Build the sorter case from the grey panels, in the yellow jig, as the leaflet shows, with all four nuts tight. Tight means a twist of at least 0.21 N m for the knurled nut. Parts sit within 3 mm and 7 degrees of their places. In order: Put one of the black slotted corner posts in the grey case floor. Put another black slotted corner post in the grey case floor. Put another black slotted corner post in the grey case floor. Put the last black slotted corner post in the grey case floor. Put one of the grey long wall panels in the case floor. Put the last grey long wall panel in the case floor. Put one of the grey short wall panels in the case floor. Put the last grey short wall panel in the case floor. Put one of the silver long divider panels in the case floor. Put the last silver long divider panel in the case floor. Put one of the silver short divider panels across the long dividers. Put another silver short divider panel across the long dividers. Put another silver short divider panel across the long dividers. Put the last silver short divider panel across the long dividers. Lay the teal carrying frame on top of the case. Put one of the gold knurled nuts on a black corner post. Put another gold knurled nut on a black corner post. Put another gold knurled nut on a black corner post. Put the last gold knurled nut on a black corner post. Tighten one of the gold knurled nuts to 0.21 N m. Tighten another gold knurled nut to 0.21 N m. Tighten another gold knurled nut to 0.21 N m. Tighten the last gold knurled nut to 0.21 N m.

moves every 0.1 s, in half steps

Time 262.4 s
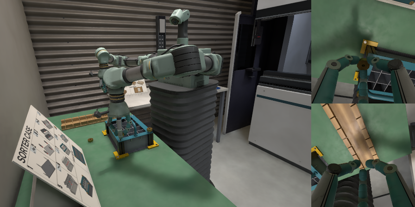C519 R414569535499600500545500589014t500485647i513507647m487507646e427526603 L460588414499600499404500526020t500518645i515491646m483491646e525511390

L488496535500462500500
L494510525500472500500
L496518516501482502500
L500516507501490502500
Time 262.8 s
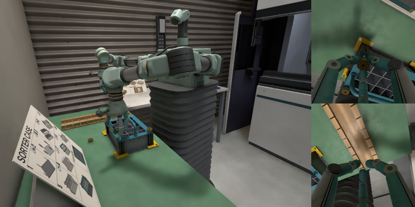C519 R413569535499600500545500589014t500485647i513507647m487507646e427526603 L458589419500600499400500508020t500518645i515491646m483491646e522513392

L502508503
hold
Lm527514482
hold
hold
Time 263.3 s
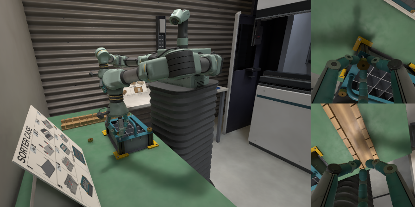C519 R414569535499600500545500589014t500485647i513507647m487507646e427526603 L458590420499600499400499506020t500518645i515491646m483491646e521514392

L503500498
L503506498
L502510496
L502512496502500499500
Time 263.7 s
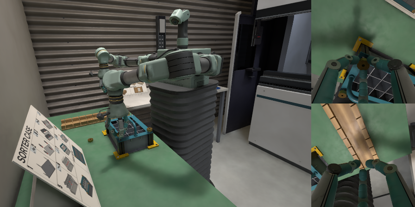C519 R414569535499600500545500589014t500485647i513507647m487507646e427526603 L458592419499600499400499506020t500518645i515491646m483491646e521515392

L501512497
L502508499
L503506501
L504504500
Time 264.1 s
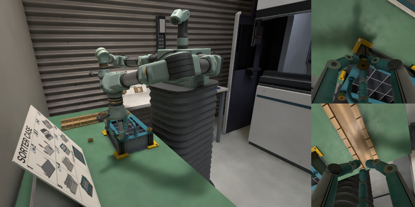C519 R414569535499600500545500589014t500485647i513507647m487507646e427526603 L458594419500600500400500506020t500518645i515491646m483491646e521516392

L504506500
L504506500t499483491
L504506500
L504506500
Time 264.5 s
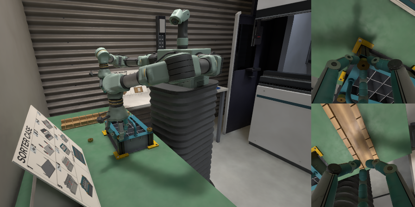C519 R414569535499600500545500589014t500485647i513507647m487507646e427526603 L458595419500600500400500507020t500518645i515492646m483491646e521517392

hold
hold
L503504498500524500500
L504504500500552500500
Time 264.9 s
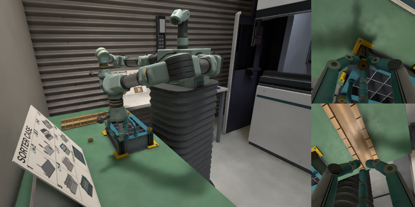C519 R414569535499600500545500589014t500485647i513507647m487507646e427526603 L458595419500600500401500512020t500518645i514491645m483491646e521517392

L504504500500586500500
L504506500498612501500
L504504500498628501500
L506504499497634499500
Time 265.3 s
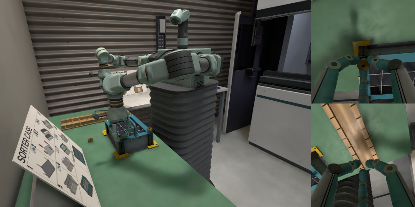C519 R414569535499600500545500589014t500485647i513507647m487507646e427526603 L458595419499600500425499566020t500518645i514492645m483492646e521515393

L506504499499636498500
L506504499499638498500
L506504499500638500500
L508504498500638500500
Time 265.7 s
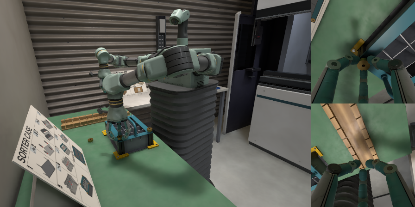C519 R413570535499600500545500589014t500485647i513507647m487507646e427526603 L458595419499600500492500600020t500518645i515492645m483492645e520512394

L508504498500638500500
L508504498499638498500
L508504498499636498500
L507504496499636498500
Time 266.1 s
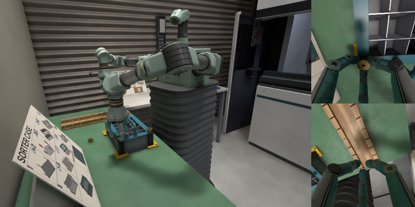C519 R413570535499600500545500589014t500485647i513507647m487507646e427526603 L458595419499600500563500578020t500518645i515492646m484491645e519510394

L507504496500636500500t499482491i475510485m528514481
L507504496500630500500
L507504496500596500500t499482491m527514482
hold
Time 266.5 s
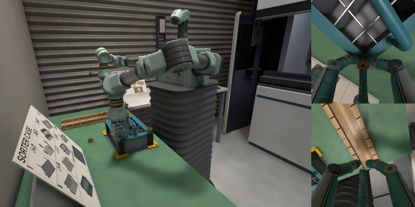C519 R414569535499600500545500589014t500485647i513507647m487507646e427526602 L458595420499600501597501524020t500518645i515492646m484491645e519508395

Lt499483492
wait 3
L503498498500500500500
hold
hold
